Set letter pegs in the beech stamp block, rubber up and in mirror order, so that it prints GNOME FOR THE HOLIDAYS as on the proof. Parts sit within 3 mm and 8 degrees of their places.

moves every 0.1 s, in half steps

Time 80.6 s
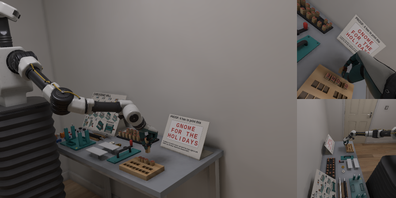C511 R489625560499600500569501573004t515533624i517561626m507545563r490542556l478541551e399551533

R498518432500504498500
R497520470t504517494r500501500
R498518490
R496512502
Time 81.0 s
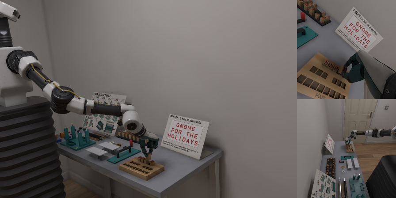C511 R490630551500600501570500571005t516533624i517561626m507545563r490543556l478541551e400550534

hold
hold
hold
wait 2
R498496504
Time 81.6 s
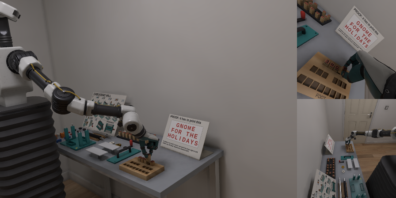C511 R490631551500600500570500571005t517533624i517561626m507545563r490543556l478541551e400551535

R496494506
R496494506
hold
hold
hold
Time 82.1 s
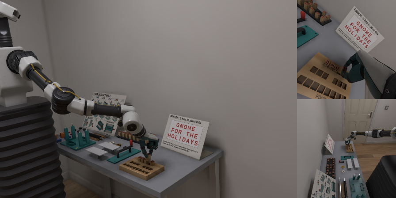C511 R490631551500600500570500571005t517533624i517561626m507545563r490543556l478541551e400551535

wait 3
R498502500
R500510498
R498516500
R496516502t501517495i501482493
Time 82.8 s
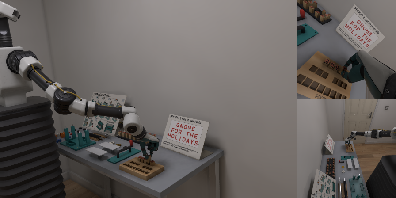C511 R490633551500600501570500571005t517533624i517561626m507545563r490543556l478541551e401552538

R496510502
R500504502
R500504502
R500504504
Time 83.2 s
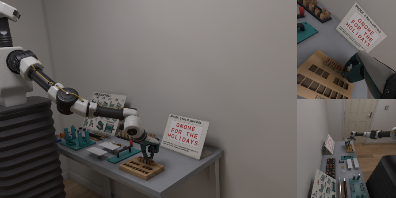C511 R490635551500600500570500571005t517533625i515560625m507545563r490543556l478541551e403553541

hold
hold
hold
hold
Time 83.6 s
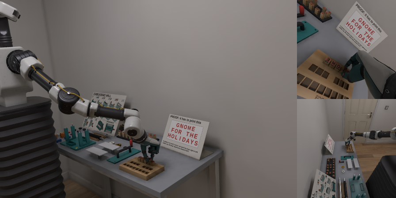C511 R491636551499600500570500571005t516533625i515560625m507545563r490543556l478541551e404553543

hold
R496502502
R494508502
R492512502
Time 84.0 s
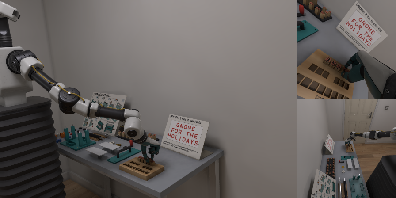C511 R491637551500600500570500571005t516533625i515560625m507545563r490543556l478541551e404554544

R492510502t501513496i502487496
Rt500505499i500496499
Rt500499500i500501500
Rt500497500i499503500
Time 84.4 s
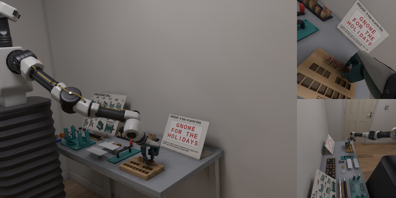C511 R490639551500600500570500571007t516532625i515561626m507545563r490543556l478541551e405554546

Rt500495500i499504500
Rt500494500i500506500m500498503r500499502l500500503
Rt500497500i500504500m500498505r500498506l500499503
Rt499499500m500499508r500499504l501498506
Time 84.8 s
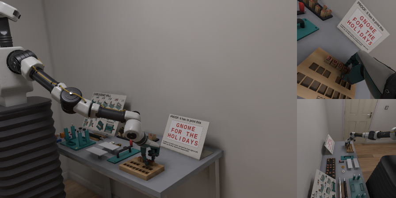C511 R490639551500600500570500571014t516526625i515567626m507543566r490542559l478541553e405554546

R494490502
R496484502i500499500m500500504r500500502l500500503
R496474502m499500502l500500502
R494468500m499500502r500500502
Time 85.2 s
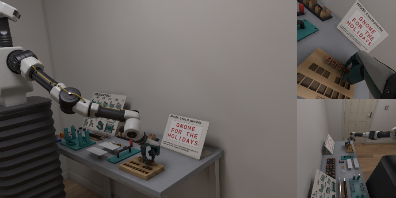C511 R490637551500600500570500571014t515526625i515567626m507543572r490541562l478540558e404554544

R492464504t500503499i500498499m500501502r500499504l501499502
R491466522t500508498i500494498m500501501r500499502l501500500
R490468548500498500500t500502500i500499500m500501501r500499502l500500501
R487472584500496502500t500504499i500496499l500500499
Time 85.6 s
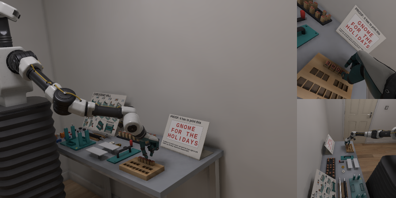C511 R490632554500600500570500572008t515531624i515564625m506544574r490540565l479539559e400553536

R484472614500494502500t501509498i501491498m500500497r500500498l500500498
R480476633502492502500t500498500i500501500m500500501r500500501l501500500
R478482639502492502500m500500501r500500501l500500501
R478486641i499506502
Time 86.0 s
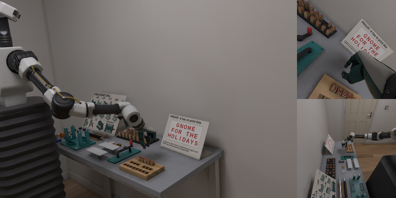C511 R486628578498600501566501575007t515531624i516563624m506544574r490540566l479539559e397559540

R476488639500496502500
R474492637500498500500
R472496637
R468498639
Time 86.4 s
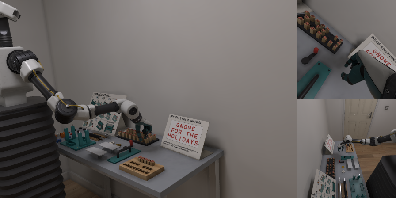C511 R482627605497600501565501576011t515529624i515565626m506544574r490540566l478539559e394569555

R466498639502502498500
R462500637500504498500
R462502635500504498500
R460504635500504498500
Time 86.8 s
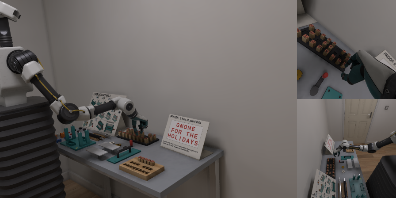C511 R476627628498600501566500575011t515529624i515565626m506544574r490540566l478539559e389576576

R462506635500506496500
R462510631498506496500
R464512623498506498500
R471516597
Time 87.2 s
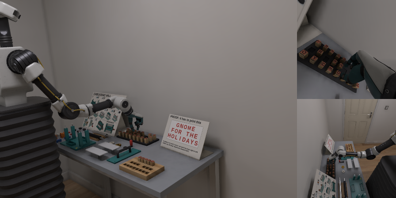C511 R468630657500600501569500572011t515529624i515565626m506544574r490540566l478539559e384577599

R478518565
R489518532
R496512510
R498506500
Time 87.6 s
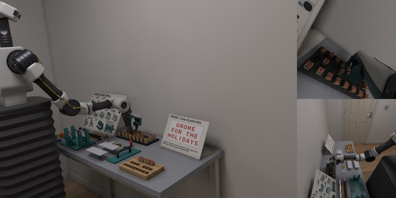C511 R466634666500600500570500572011t515529624i515565626m506544574r490540566l478539559e383575606

hold
R496498500
hold
hold
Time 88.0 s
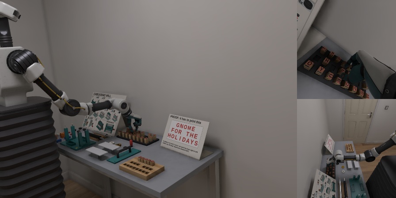C511 R466634666500600501570500572011t515529624i515565626m506544574r490540566l478539559e382575606

hold
hold
hold
R498498498
hold
R498498498
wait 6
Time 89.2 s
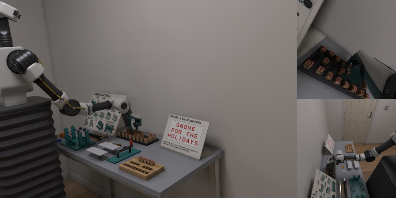C511 R466634665500600501570500572011t515529624i515565626m506544574r490540566l478539559e383575606

R500504498
R502514498
R500520498
R498518500
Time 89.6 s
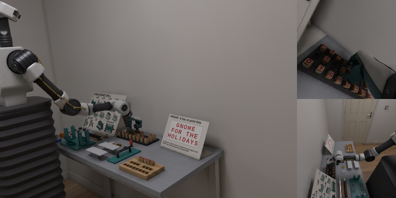C511 R466637665500600500570500572011t515529624i515565626m506544574r490540566l478539559e383574606

R498512502
R498506502t500504500i500494500
hold
Ri501494500
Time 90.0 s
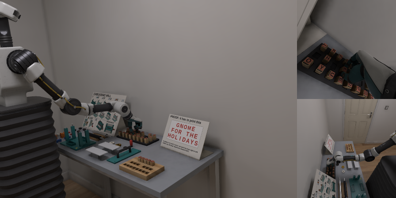C511 R466639665500600501570500572007t515531624i515561626m506544574r490540566l478539559e384574607

Ri501496499
Rt501509497i502490496m500500498r500500498l501500499
Rt502515495i503484494m500500497r500500497l501500497
R496494500t502517495i503484494m500500497r500500497
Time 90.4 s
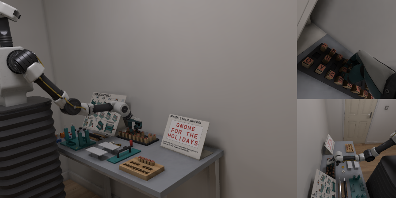C511 R466640665500600501570500572005t515532624i517559625m506544572r490540564l479539557e384574607

R496484500t502517495i502484494m500500497r500500497l501500497
R496472500m500500497r500500497
R498454500t502516495m500500497r500500497l500500498
R500444496498502500500m500500497r500500497l500500498
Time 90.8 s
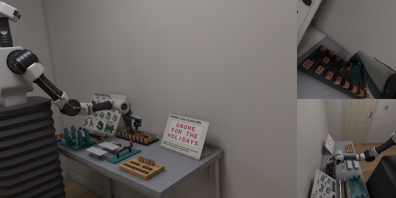C511 R466634665500600501570500571005t515532624i516559625m506544568r491540560l479539555e383574606

R503444480498508500500
R507454458500514500500m500500497r500501497l500501498
R514464422500526500500
R523468393500538500500m500500497l500501498
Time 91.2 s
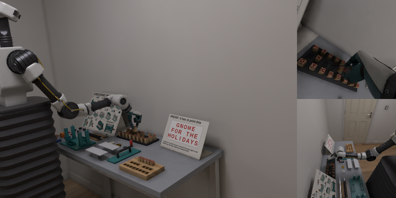C511 R469626655500600500578500562005t515532624i516559625m507544565r491541557l479540552e382577600

R526474373498544502500r499501499l500501499
R528476367498546502500
R528482365498548500500
R528486365498548500500m500501499r500502499l500501499
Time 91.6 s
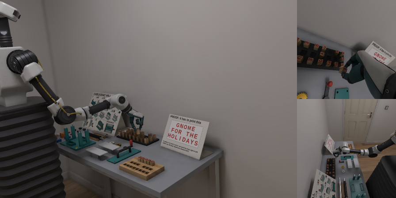C511 R475622629499600500594501534005t515532624i516559625m507544563r490541557l478541551e382580583

R528488363498548500500
R528490365498548500500
R526494363498548500500
R526496363498548500500
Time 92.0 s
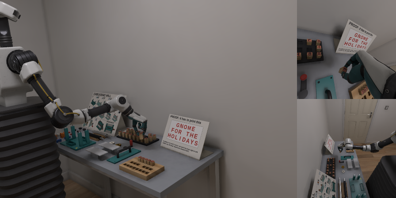C511 R480621602499600499600501503006t515532624i516559625m507545563r490543556l478542551e385578565

R524498365498548500500
R522500365498550500500
R520502363500550500500
R520502363500548500500
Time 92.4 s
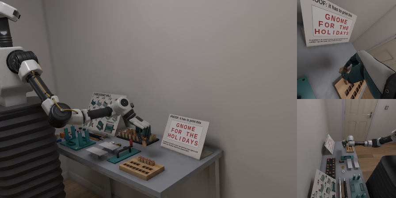C511 R485622579499600500597501474006t515532624i516559625m507545563r490543556l478542551e388571549

R520504363500548498500
R518506363498550498500
R516510366498548498500
R514514374500546498500
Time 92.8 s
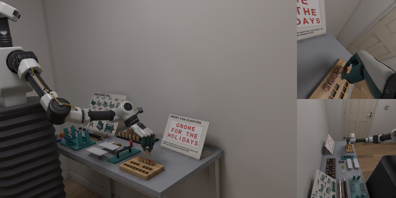C511 R489624549499600500581501441006t515532624i516559625m507545563r490543556l478542551e391564540

R509518402500536498500
R506522434500524498500
R503530470498512500500
R500534492498504500500
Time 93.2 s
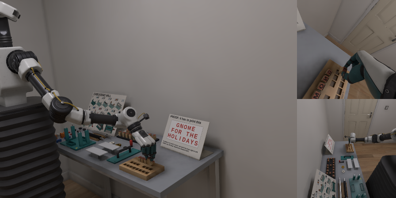C511 R491629536500600501571500430006t515532624i516559625m507545563r490543556l478542551e393563541

R496526504
hold
R498498502
hold
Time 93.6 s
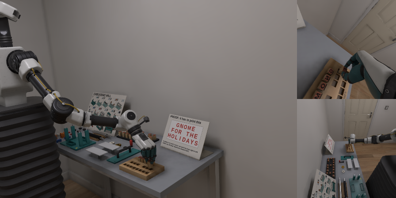C511 R491633537500600500571500430006t515532624i516559625m507545563r490543556l478542551e393564544

hold
hold
hold
hold
R498494502
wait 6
R498502504
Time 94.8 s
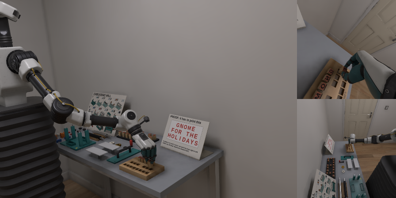C511 R491632537500600500571500430006t515532624i516559625m507545563r490543556l478542551e394564544

R498508508
R498510506
R498506500
R498504498
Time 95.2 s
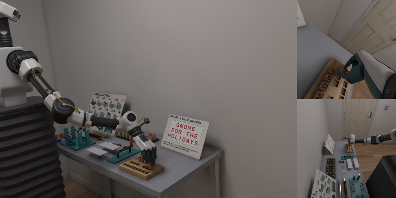C511 R491635537500600500571500430006t515532624i516559625m507545563r490543556l478542551e394565546

R498504498
hold
Rt503517494i503485495
R496496502
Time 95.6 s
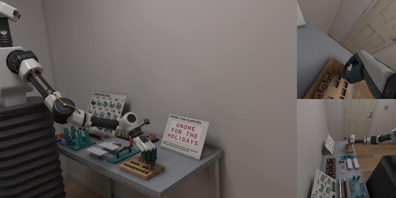C511 R491636537500600500571500430005t516532624i516560626m507545563r490543556l478542551e394566547

hold
hold
hold
R498502502
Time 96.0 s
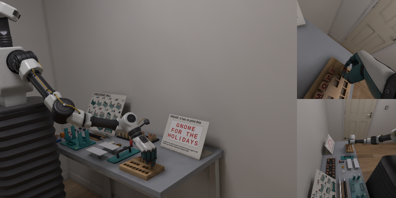C511 R491636537500600500571500430005t516533624i517560626m507545563r490543556l478542551e394566546

R498510502
R498512502
R498510502t501511497i501487496
Rt500504499i500495499
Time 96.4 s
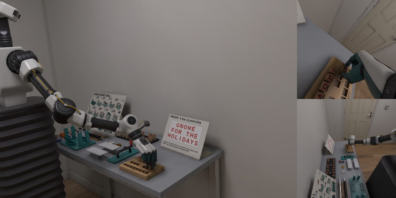C511 R491638537500600500571500430005t516533624i517561626m507545563r490543556l478542551e394566549

Rt500499500i500501500
Rt500497500i500503500
Rt500496500i500505500
hold
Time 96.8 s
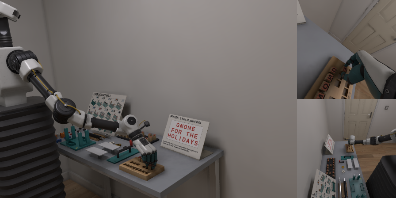C511 R491639537500600500571500430011t516529624i516565626m507545563r490543556l478542551e394567549

Ri500504500m500499503r500499502l500499502
Ri499501499m500498507r500499504l500499503
Rt500499500m500498507r500497505l501498506
R498486500m500500507r500499506l500499504
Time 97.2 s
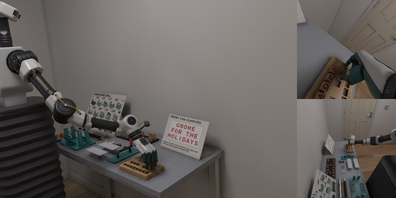C511 R491639537500600500571500430012t515528624i515567625m507543570r490540561l478540555e394567549

R498478500m500500502l500500502
R498468500m500500502r500500504l500500502
R496468504t500499500m499500503l501499503
R493466520498494500500t500503500i500496499m499500502
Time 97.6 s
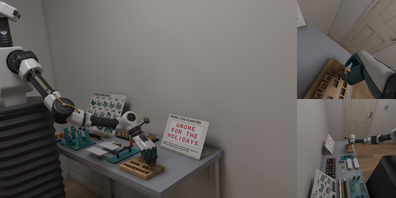C511 R491634537500600500571500430013t515527624i515567625m506543573r490540565l478539559e394565546

R491470544498484502500t500502500i500498500m500501502r500500501
R485470580496468504500t500504499i500495499m500501500r499500500
R482472612496458504500t500500501i500500501m500500501r500500501
R478476633496450504500t500504499i500496499m500500499r500500499
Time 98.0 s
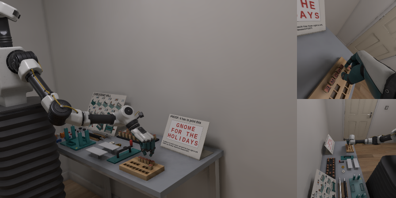C511 R488629553499600497585500447009t515530624i515564625m506543574r490540566l479539559e391567544

R476480641494446504500t500498501i500502501m500500501r501500500
R473484643494446504500i500501500
R474488641494446504500t499498501m500500501
R472492641496446502500r499500500
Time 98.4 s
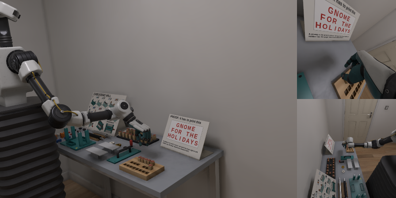C511 R483626581498600492598500481010t515529624i516564625m506544575r491540566l479539559e387573553

R470494641496446500500
R466498641496446500500
R466500639496446500500
R466502639496446500500
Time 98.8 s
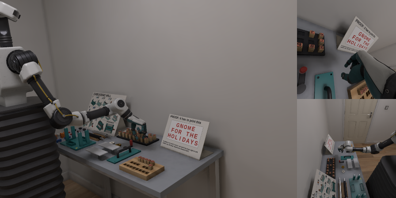C511 R477626608502599489598500517010t515529625i516564625m506544575r490540566l479539559e382580568

R464504639496446498500
R462508637496446498500
R464508635496446498500
R464510635496446498500
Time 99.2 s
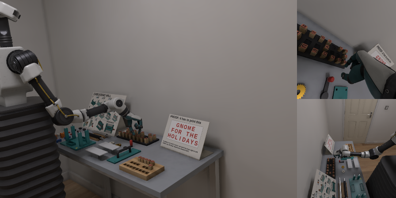C511 R471628631507599487588500548010t515529625i516564625m506544575r490540566l479539559e378582585

R466512625496450496500
R471518599498460496500
R480522567498474498500
R489520532500486500500
